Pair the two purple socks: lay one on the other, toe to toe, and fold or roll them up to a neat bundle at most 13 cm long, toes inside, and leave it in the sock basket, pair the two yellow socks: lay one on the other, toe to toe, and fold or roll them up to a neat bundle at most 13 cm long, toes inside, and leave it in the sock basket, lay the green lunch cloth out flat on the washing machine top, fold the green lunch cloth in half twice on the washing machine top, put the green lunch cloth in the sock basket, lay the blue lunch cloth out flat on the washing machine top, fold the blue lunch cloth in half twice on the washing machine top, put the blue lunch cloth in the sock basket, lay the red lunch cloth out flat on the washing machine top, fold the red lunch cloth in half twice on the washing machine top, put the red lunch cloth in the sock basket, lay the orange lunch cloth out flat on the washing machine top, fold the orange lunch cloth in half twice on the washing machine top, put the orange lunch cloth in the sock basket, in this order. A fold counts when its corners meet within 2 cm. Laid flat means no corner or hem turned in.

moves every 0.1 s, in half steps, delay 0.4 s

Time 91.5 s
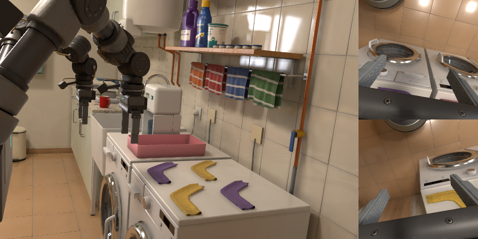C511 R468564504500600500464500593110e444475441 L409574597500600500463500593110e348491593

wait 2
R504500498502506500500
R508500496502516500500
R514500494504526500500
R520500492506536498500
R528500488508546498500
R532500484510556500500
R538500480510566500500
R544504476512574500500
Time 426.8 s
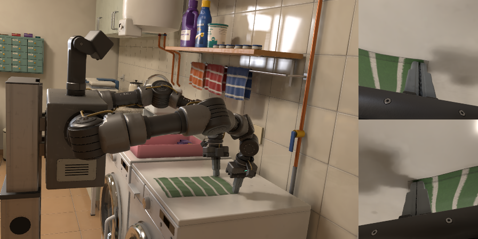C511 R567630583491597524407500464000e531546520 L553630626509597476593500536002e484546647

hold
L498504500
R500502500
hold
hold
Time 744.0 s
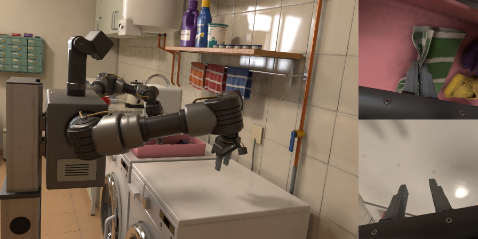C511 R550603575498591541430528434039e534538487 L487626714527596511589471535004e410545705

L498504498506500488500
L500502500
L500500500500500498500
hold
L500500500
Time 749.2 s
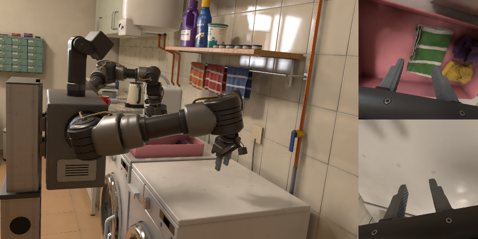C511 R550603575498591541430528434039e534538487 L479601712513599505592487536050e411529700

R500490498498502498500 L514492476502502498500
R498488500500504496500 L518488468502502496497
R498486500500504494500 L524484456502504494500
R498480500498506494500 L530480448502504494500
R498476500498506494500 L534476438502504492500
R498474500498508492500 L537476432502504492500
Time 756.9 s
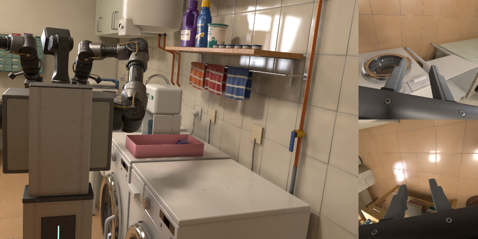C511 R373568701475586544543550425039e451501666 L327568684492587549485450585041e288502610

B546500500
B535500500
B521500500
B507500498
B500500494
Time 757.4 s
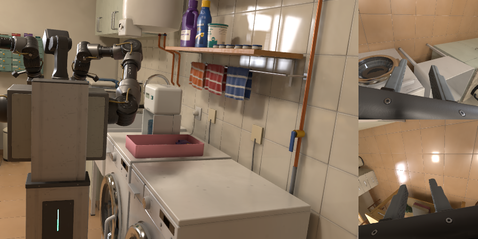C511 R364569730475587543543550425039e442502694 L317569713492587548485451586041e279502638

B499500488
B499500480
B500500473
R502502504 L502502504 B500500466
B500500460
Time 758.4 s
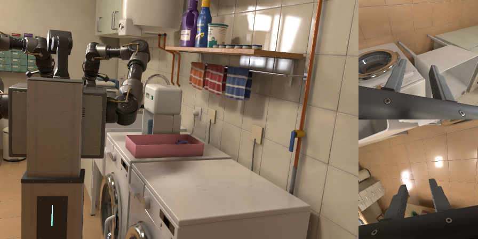C511 R384569736482587547531550419039e456501690 L336569727499587549497451587041e286502658

B500500428
B500500424
R502500498 B500500421
L502500500502502500500 B500500418
B500500417
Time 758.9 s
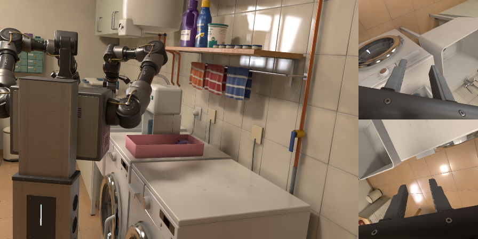C511 R415569734492587549514550414039e473502676 L366569735510587548516451586041e301502676

B500500415
B500500413
B500500413
B500500413
B500500414
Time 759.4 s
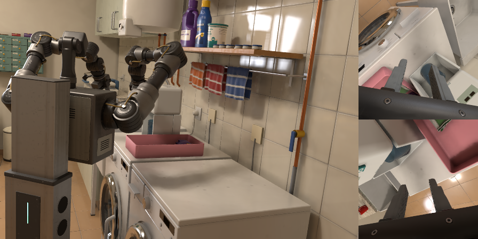C511 R461569717508587549485550415039e498502641 L415569735525587543543450575041e337502701

B500500416
B500500418
B500500422
B500500423
B500500427
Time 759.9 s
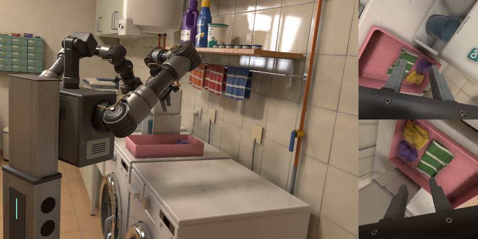C511 R497569688524587544459550424039e509502603 L459569719537587533565450558041e375502712

B500500432
B500500437
B500500442
R498498502 L498500502 B500500447
L498500502 B500500454
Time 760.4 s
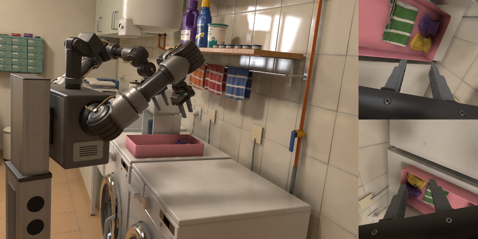C511 R520569654535587536440550438039e508502570 L492569694545587522578450538041e409502711

B500500460
R498500502 B500500466
L498498502 B500500473
B500500480
R500500502 L498500502500498500500 B500500487
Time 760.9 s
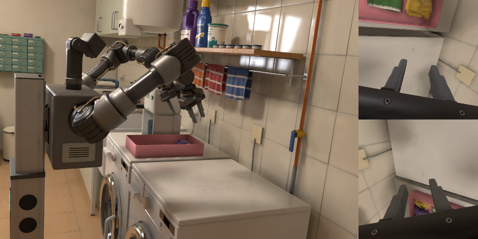C511 R530569629541587529429550450039e502501548 L509569674548587513584450522041e431502705

R498500504 L498500504 B500500493
L498500502
hold
hold
hold
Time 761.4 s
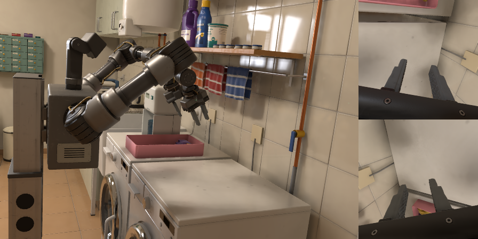C511 R532569619543587526426550455039e499502541 L514569665549587510585450517041e438502702

R506496502502498498500 L506496502500502498500
R514492506504496496500 L514492506500504494500
R524488512506494492500 L524488510502506490500
R532482516508492488500 L534484514502506488500
R540478520510490486500 L544478518502508484500
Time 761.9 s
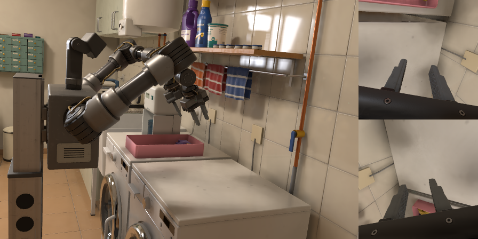C511 R532569619543587526426550455039e499502541 L514569665549587510585450517041e438502702

R546476522512490484500 L548476520504510480500
R548476526512490482500 L550474522504510476500
R546478526514488480500 L548478522504510476500
R542482524514490480500 L544482520502508476500
R538486520516492482500 L540486518502504476500e496514520
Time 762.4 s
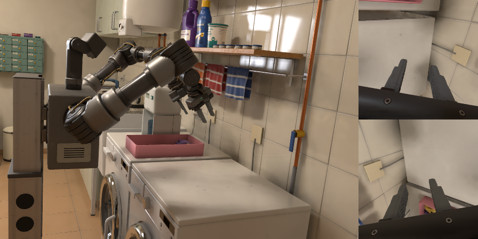C511 R541564624549579536435561454039e501504539 L524564669560580508579440511041e438504705

R532490518516494482500 L534488516502502476500
R528494518516494482500e512516484 L528492514502500476500
R524494518516494482500e512518486 L524496514502498476500
R522494518516496482500 L524496514502498474500
R520494518518496480500 L524494514504498474500
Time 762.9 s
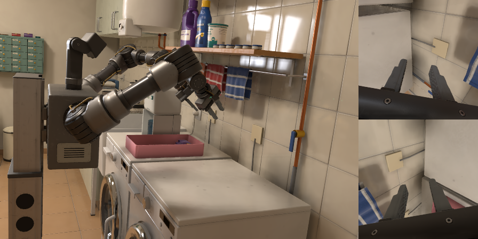C511 R551560630557566549450575458039e505508535 L535560674575566506565425505041e437508711

R520494518520496480500 L522494514504496474500
R520494518520496480500 L520492514502496472500
R518492518520496480500 L520492514502496472500
R516492520520496478500 L518494514502496472500
R516494518520496480500 L518494514504496472500
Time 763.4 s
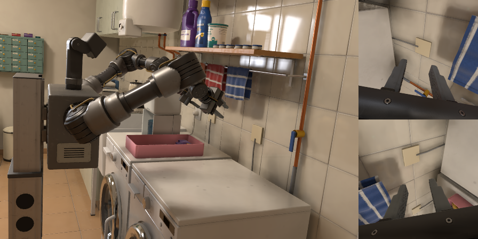C511 R557559634565547560465588468039e508514532 L541559678588548509547412504041e438513715

R514494518520498480500 L516494514504496472500e502528518
R514494518520500480500 L516494514504496472500e502528518
R512494520520500478500 L514494516504496472500e502532518
R512494520520500478500 L514496518506496470500e504536518
R512498522520502476500e516542518 L514498522506494468500
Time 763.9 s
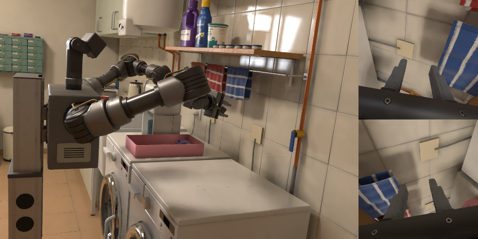C511 R561557639569525568482597483039e513524529 L546557681596525513525403503041e439520720

R512500526522504476500e514538532 L512500522506494468500
R512504528522504476500 L510502524506494468500
R510504528522504476500 L510504524508494468500
R508504526522504474500e513554564 L510504526508492468500e550504452
R508506524522506474500e511566570 L510504524508494468500e560534454
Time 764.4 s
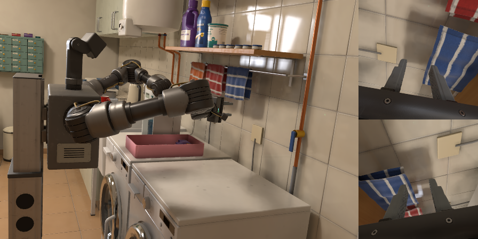C511 R565556644573499568501600500039e518534533 L549556686598499518499400499041e440528723

R506508524522506476500e507576570 L508506522508494468500e562570470
R504506526520506478500e503578568 L506506522506494470500e554588478
R502506524518504480500e498572560 L504504520506494474500e542580480
R502502518516504484500e494560550 L502502516506494478500e532566484
R500502510512504488500e494548538 L502502508506496482500e524552488
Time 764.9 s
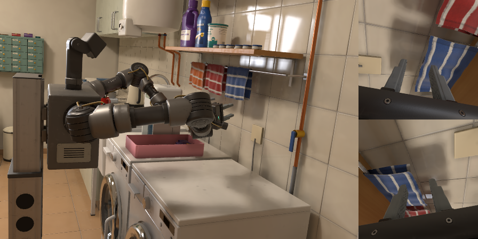C511 R567557650573475563520597516039e520544544 L552557691594475522476403493041e449531716

R498500506508502492500e496536522 L500500504504498488500e512540494
hold
hold
R498498500500500498500 L500496498500500498500
L500498498
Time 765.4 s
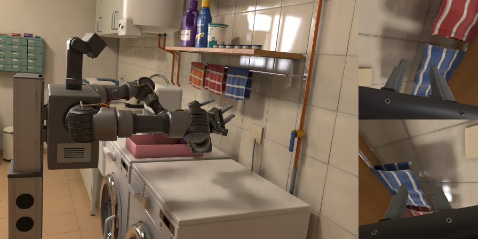C511 R568559654571457556533590527039e519562558 L552559696587457525459410488041e458550712

hold
R502498502502502498500 L502500502500500498500
R506496506504504496500e494518514 L506498504502500494500
R514496510506508490500e492538526 L512496508504500488500e508536498
R522496514510512486500e482554544 L520496514504498482500e508558500
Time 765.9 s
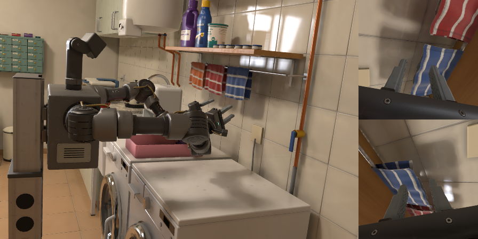C511 R568559655570456556534590527039e519563558 L552559696586456525458410487041e458551712

R528494518512514482500 L526496520506498480500e508568498
R528492522514514480500 L528494522508498478500e512568488
R528488518512514482500 L526494522506498480500e510564484
R526490514510512486500 L526496516504500484500e510558482
R526486512506508492500 L524492514504500490500e506544488
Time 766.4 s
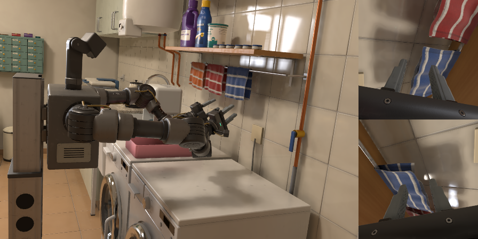C511 R572558657570446547545584530039e516572567 L556558699581446524448416484041e460561711

R522484510 L524486510e502528494
R522476508 L520478508e502512500
R518472506500500500500 L516472506e498502504
R512470504 L512470504e500498504
R506472502 L506472502e500498506
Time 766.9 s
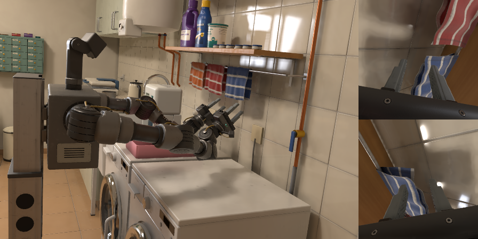C511 R579555661567436538556577531039e509580581 L563556703573436523439423481041e462574708

R502476500 L502476500500500500500
R500478500 L500476500
R500478500 L500476500
R502480500 L500480500
R500484500 L500486500
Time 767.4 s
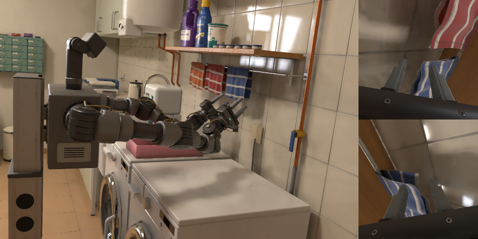C511 R582548662567436538556577531039e509576582 L566549704573436523439423481041e461573709

R500488500 L502488500
R500492500
hold
hold
hold
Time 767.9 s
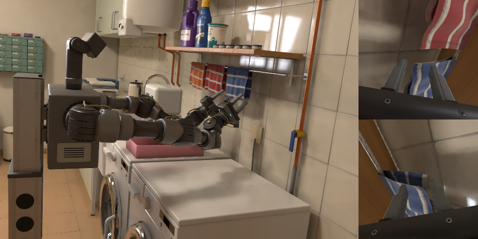C511 R582543662567436538556577531039e510573581 L566545704573436523439423481041e461571710

hold
hold
R500500498 L498498498
hold
L500498498
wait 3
R500498500500500500493 L500500500500500500491
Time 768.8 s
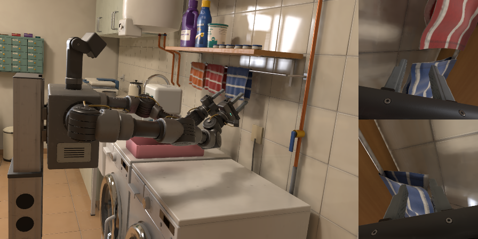C511 R582543662567436538556577531039e510573581 L566544704573436523439423481041e461570710

hold
hold
hold
R498500500500500500490 L498498500500500500492
R498500500500500500490
R500500498
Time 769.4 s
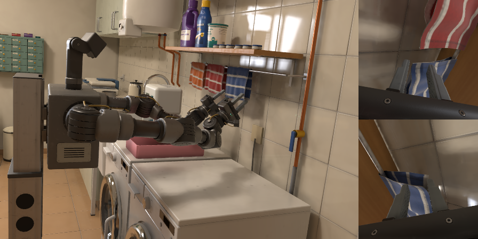C511 R582543662567436538556577531032e510573581 L566544704573436523439423481032e461570710

L500500500
R500500498500500500494 L500500500500500500490
L500500498500500500490
hold
hold
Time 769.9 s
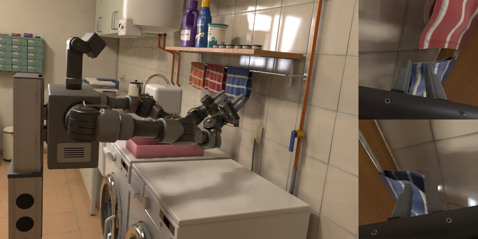C511 R582543662567436538556577531022e510573581 L566544704573436523439423481024e461570710

R500498500500500500492 L500500500500500500495
hold
R500500500500500500503
hold
R500500500500500500495 L500500500500500500492
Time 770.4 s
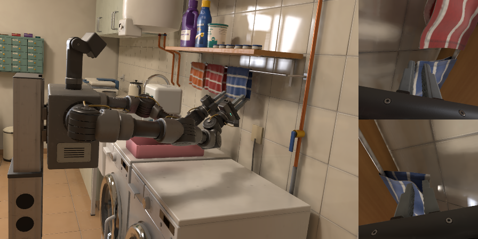C511 R582543662567436538556577531009e510573580 L566544704573436523439423481009e461570710

hold
hold
hold
hold
hold
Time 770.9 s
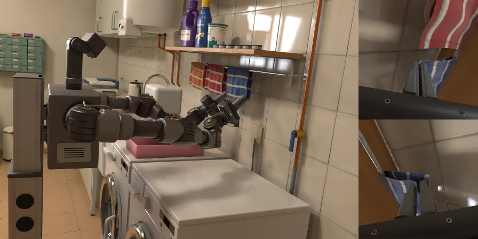C511 R582543662567436538556577531002e510573581 L566544704573436523439423481002e461570710

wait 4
R494502498500498500500 L494500496
R490504494498496502500 L490502494498500504500
R482508490496494506500 L482506488498502508500
R476510486494492508500 L478506484498502510500
R472514482494490512500 L472510482496502512500
R470514482492488512500 L472510480496500514500
R472512482490488514500 L474508480496502514500e482474524
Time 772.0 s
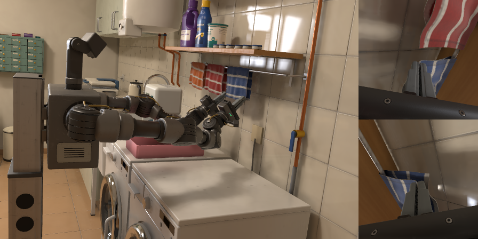C511 R581544662567437539554578532002e512571576 L565545703575437523440422482002e459569712

R474508482490490514500 L476506480496502516500
R478506482490492514500e516464448 L478504480494502518500
R480504484488494514500 L480502482494502520500
R482502484486494518500 L484502482494504520500
R484500484486494520500 L486502482494506524500
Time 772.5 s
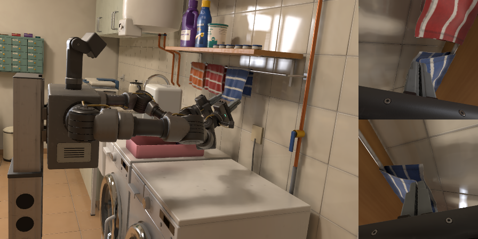C511 R574547657570448549543585530002e518565561 L559547699581447524449415485002e454564718

R484500482484494522500 L486502480494506526500
R484500482482494522500 L484500482494506528500
R484502480480494524500 L484502480492508530500
R484500482478494524500e502472438 L486500478492508532500
R486502480478494524500e500476446 L486502480494508532500
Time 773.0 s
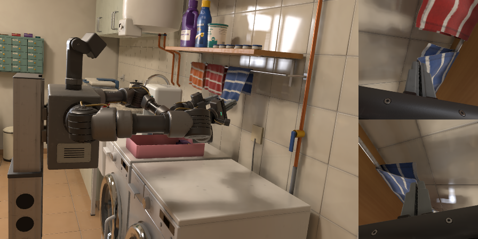C511 R569548653573464558528593523002e521556548 L554548694590464524465407491002e448557725

R486502480478494524500e498478460 L486502480494508532500
R486504480478496524500 L486504482494506532500
R486502480478498524500 L484506482494506534500
R486502480478498524500 L484504482494506532500e518470482
R486502478478498522500 L484504482496504532500e518460476
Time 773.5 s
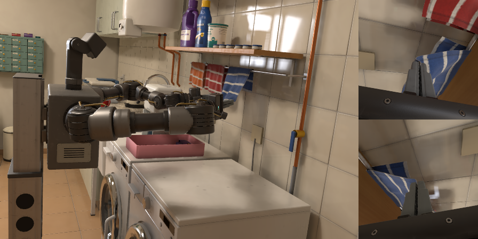C511 R565548648575489565508599507002e521550534 L550548689597489519489401497002e440553731

R484502478478500522500 L484502482496504532500e522452472
R484504480478502522500 L482504480496504532500e522454470
R484502480480502522500 L484504482496502530500e516452472
R484502482480502522500 L484504482496504530500e514448470
R484502480478502522500 L484502480498504530500e506440472
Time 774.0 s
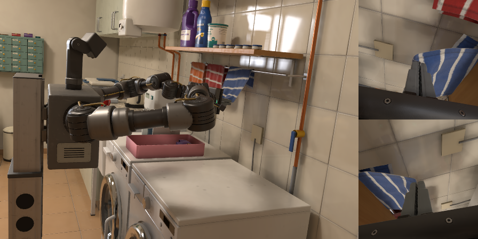C511 R561548643573515567489599490002e520543532 L546548684598515514515401502002e443547727

R482502478478502522500 L482500480498504530500e502434470
R482500478480504522500 L480498480498504530500e498432470
R480500480482504522500e480452518 L480498480498502528500e496436470
R480500480482504520500e476446514 L480500480498502526500e494440470
R480500480482504520500e472442510 L480500478498502526500e492444470
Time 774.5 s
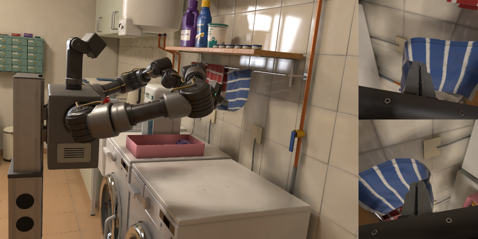C511 R557549638568540561470592473002e517531536 L542549679591540510540408504002e446534721

R480498480484504518500e470444508 L478498480498502526500e492446470
R478496480486504518500e470448506 L476496478498502524500e490448468
R474496478486504516500e470450506 L474496478498500520500e488450470
R470496476486504516500e470452504 L472496476498498520500e488452468
R466496474488506516500e468452504 L466496476496498520500e488452466
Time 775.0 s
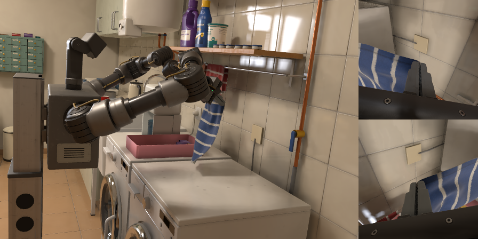C511 R552549633561560551454580461002e511518539 L537549674579560507560420505002e444519713

R462496474488508518500e466452504 L462494472496496522500e486452462
R458494472488510518500e464452506 L460494472498494520500e486452460
R458494472488510516500e462454506 L458494472498494520500e486454458
R460494472488510514500e462458504 L458494474498494518500e482456460
R462494474490508514500e462460502 L462494474498492518500e482458460
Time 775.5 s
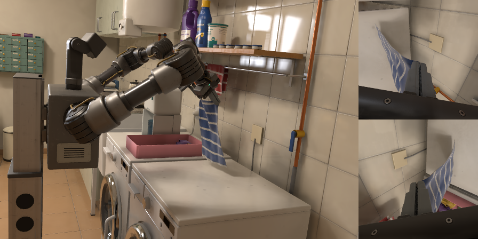C511 R545548627554573541441568456002e503506540 L530548668567574506573432507002e441506705

R464496478492508512500e464464502 L466496478498492514500e482462462
R470496480492508510500e466468502 L470496480498494512500e482468468
R478498486494506508500e474476502 L478496486500496510500e484476476
R484498492496504506500e480482502 L484498490e490482480
R492500496e488490500 L494500496500498504500e494490490
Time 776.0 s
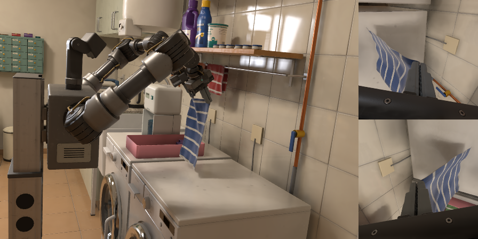C511 R535547621546583530430555455002e494496540 L520547661554584508583445513002e437496695

L498500498
hold
hold
hold
hold
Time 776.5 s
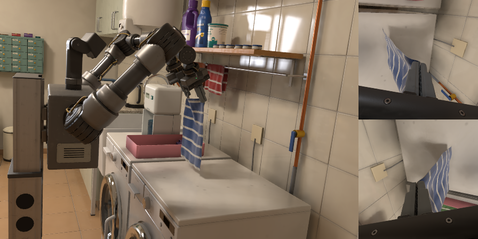C511 R531546618543586525425550456002e489492540 L515546659549587509585450515002e434492691

hold
hold
hold
hold
hold
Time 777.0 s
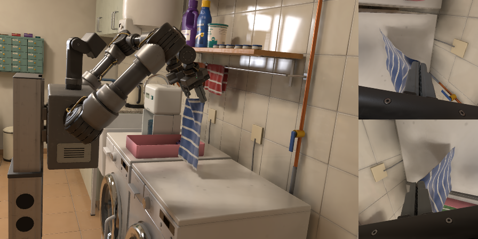C511 R531546618543586525425550456002e489492540 L515546659549587509585450515002e434492691

hold
hold
hold
hold
hold
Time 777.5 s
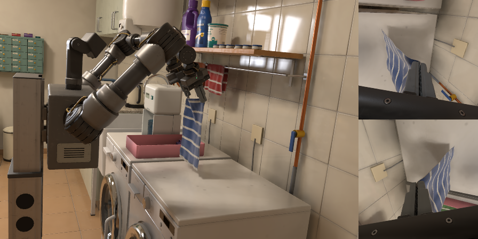C511 R531546618543586525425550456002e489492540 L515546659549587509585450515002e434492691

hold
hold
hold
hold
hold
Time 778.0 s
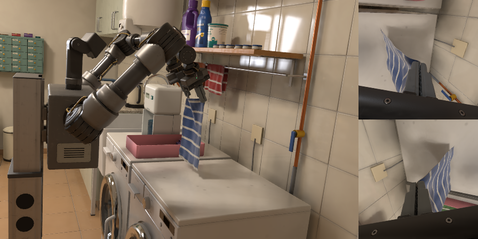C511 R531546618543586525425550456002e489492540 L515546659549587509585450515002e434492691

hold
hold
hold
hold
hold
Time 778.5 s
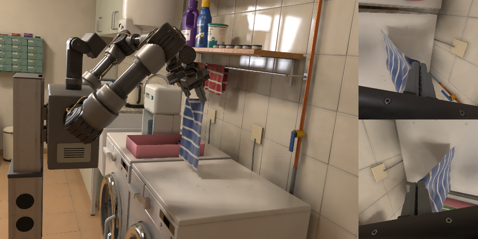C511 R531546618543586525425550456002e489492540 L515546659549587509585450515002e434492691

hold
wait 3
R504500502 L504500502
R510500504e494494504 L510500504500500498500e496494496
R520502506502502498500e490492506 L520502506500498496500e494492490
R528500508502504496500e494496508 L526500510500498494500e500496488
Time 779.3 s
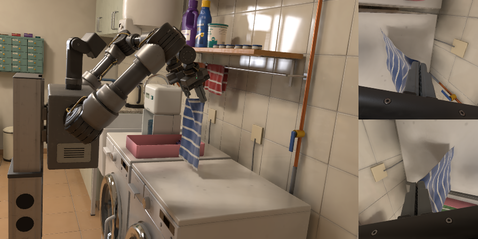C511 R531546618543586525425550456002e489492540 L515546659549587509585450515002e434492691

R536502512504504494500e504504512 L534500512502498494500
R542502514504504492500 L542502514502496492500
R548504516504504492500 L550506516502496492500
R552504516504504492500 L554506518502494490500
R554504518504504492500 L554504520502494490500
